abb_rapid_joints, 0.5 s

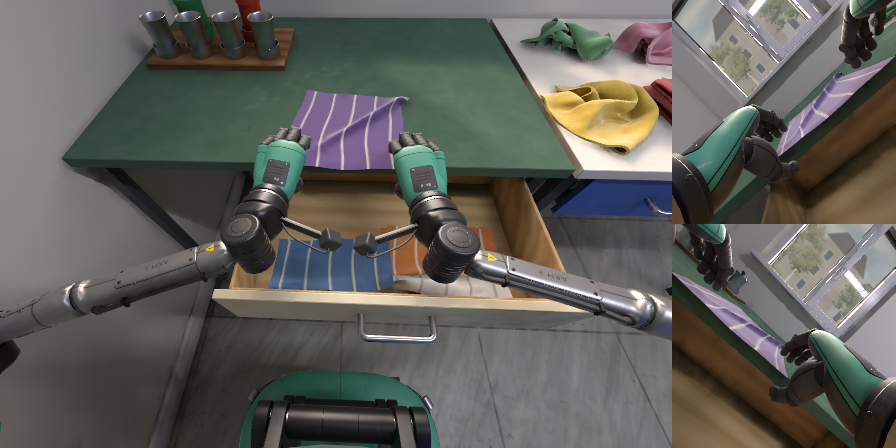R joints 53 52 -72 128 -31 -66 80, 549 -97 786, 70 0 -71, 70 17 69, 51, tips 15 15 125, 21 84 126, 4 79 125, -12 81 122, -27 81 109. L joints 47 48 -65 127 -32 -64 76, 554 89 788, 70 0 -71, -70 17 -69, 51, tips 15 -16 125, 21 -84 126, 4 -80 125, -12 -80 122, -28 -85 110. Torso joints 135. Base. Camera 197 3 1153, 52 3 -85, 4 -100 -1
T_ROB_R: MoveAbsJ [52.8,51.8,-72.5,128.3,-31.1,-66.0,80.2], vmax, fine, tool0;
T_ROB_R: g_MoveTo 50.6;
T_ROB_R: Set_thumb [14.7,15.4,124.5];
T_ROB_R: Set_index [20.9,83.6,125.6];
T_ROB_R: Set_middle [4.2,78.5,125.3];
T_ROB_R: Set_ring [-12.2,80.5,121.8];
T_ROB_R: Set_little [-27.5,80.6,109.2];
T_ROB_L: MoveAbsJ [46.7,48.4,-65.5,127.2,-31.9,-63.9,75.6], vmax, fine, tool0;
T_ROB_L: g_MoveTo 50.8;
T_ROB_L: Set_thumb [15.1,-16.3,124.6];
T_ROB_L: Set_index [20.7,-83.8,125.6];
T_ROB_L: Set_middle [4.3,-80.4,125.3];
T_ROB_L: Set_ring [-12.3,-79.9,121.8];
T_ROB_L: Set_little [-27.8,-84.9,109.7];
Set_torso [134.8];
Set_base [0.0,0.0,0.0];

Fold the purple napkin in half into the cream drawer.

T_ROB_R: MoveAbsJ [53.0,50.7,-72.4,125.9,-32.0,-64.7,80.8], vmax, fine, tool0;
T_ROB_R: g_MoveTo 33.3;
T_ROB_R: Set_thumb [15.7,23.8,124.1];
T_ROB_R: Set_index [20.9,70.5,125.1];
T_ROB_R: Set_middle [3.7,69.5,125.3];
T_ROB_R: Set_ring [-12.2,70.8,121.9];
T_ROB_R: Set_little [-27.4,72.0,109.2];
T_ROB_L: MoveAbsJ [48.0,47.5,-66.3,124.7,-32.2,-62.7,76.5], vmax, fine, tool0;
T_ROB_L: g_MoveTo 33.6;
T_ROB_L: Set_thumb [15.2,-23.8,123.6];
T_ROB_L: Set_index [20.7,-70.7,125.1];
T_ROB_L: Set_middle [4.3,-70.4,125.3];
T_ROB_L: Set_ring [-12.3,-70.3,121.8];
T_ROB_L: Set_little [-27.8,-72.8,109.3];
Set_base [0.1,0.0,0.0];
